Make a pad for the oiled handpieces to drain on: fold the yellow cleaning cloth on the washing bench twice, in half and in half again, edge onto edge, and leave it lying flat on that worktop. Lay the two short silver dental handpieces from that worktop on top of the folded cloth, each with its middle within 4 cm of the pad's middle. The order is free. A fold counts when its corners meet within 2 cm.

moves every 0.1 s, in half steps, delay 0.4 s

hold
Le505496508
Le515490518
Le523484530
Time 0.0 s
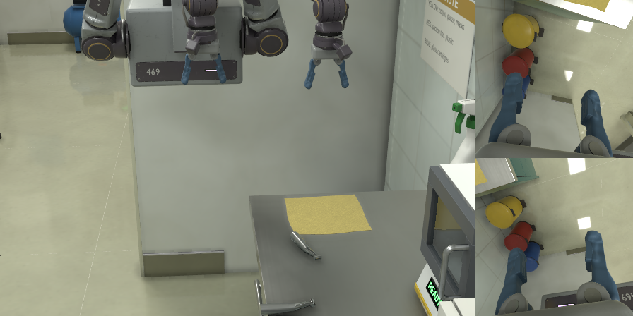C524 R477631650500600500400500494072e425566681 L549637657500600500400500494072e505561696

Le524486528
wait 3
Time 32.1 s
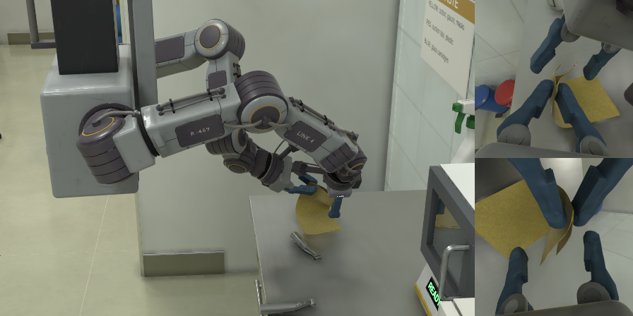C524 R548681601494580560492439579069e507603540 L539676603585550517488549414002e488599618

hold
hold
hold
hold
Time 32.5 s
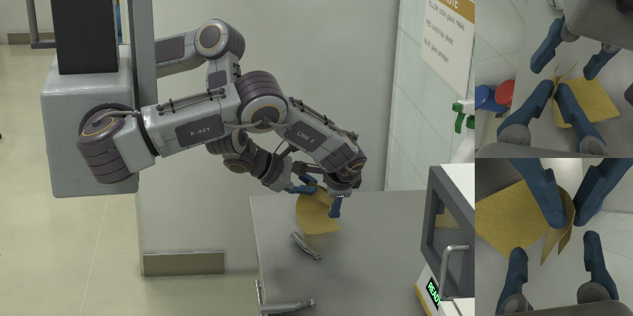C524 R548681601494580560492439579069e507603540 L539676603585550517488549414002e488599618

hold
hold
hold
hold
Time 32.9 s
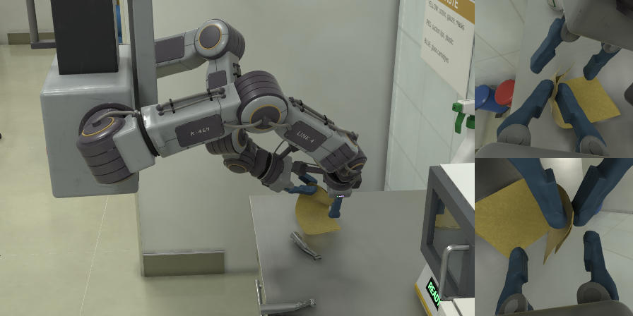C524 R548681601494580560492439579069e507603540 L539676603585550517488549414002e488599618

R500500500500500500488
R502500501500500500476
R504502501
R505502504500500500464
R506504507
R508504507500500500464
R510504508
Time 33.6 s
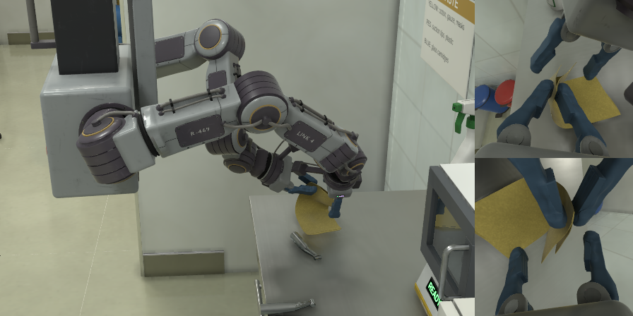C524 R548681601494580560492439579067e507603540 L539676603585550517488549414002e488599618

R511504506500500500471
R509502505
R507504505500502500480
R505502504
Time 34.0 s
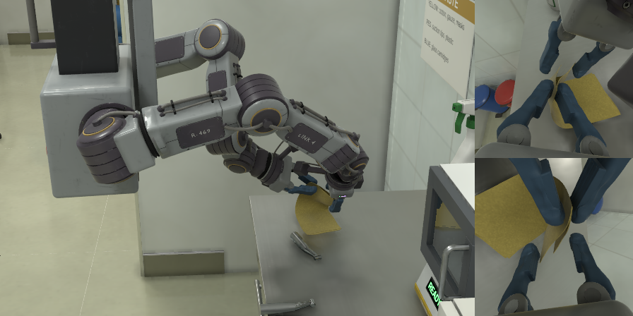C524 R549682602494580560492439579034e507605540 L539676603585550517488549414002e488599618

R503502503
R504502501500500500500
R502502501
hold
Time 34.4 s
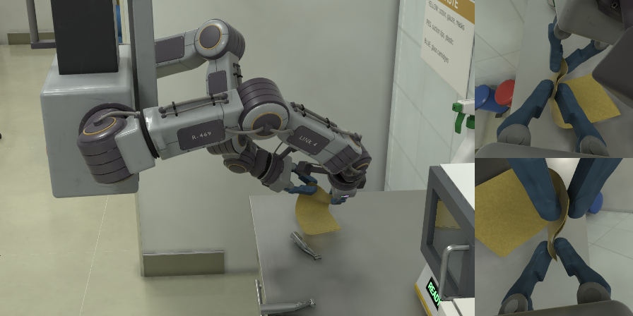C524 R550682603494580560492439579002e507607541 L539676603585550517488549414002e488599618

hold
hold
hold
hold
